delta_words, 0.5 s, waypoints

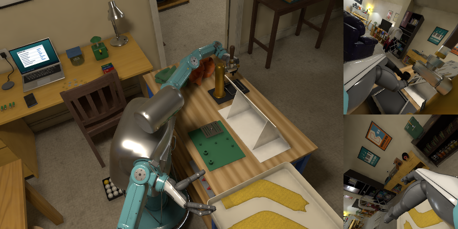R 21 814 407, 98 0 19, 19 29 -94, 96, tips 15 -12 123, 21 106 124, 4 106 125. L 260 1085 1322, -9 33 -94, -99 1 10, 2, tips 16 -34 124, 16 -57 125, 6 -45 63. Base. Camera 1223, -8 73 68, 99 11 0

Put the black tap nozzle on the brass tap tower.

R right 0 L left 1 down 1 near 21 cw 5 close 2t501486495i502513495m500500500 B500500500
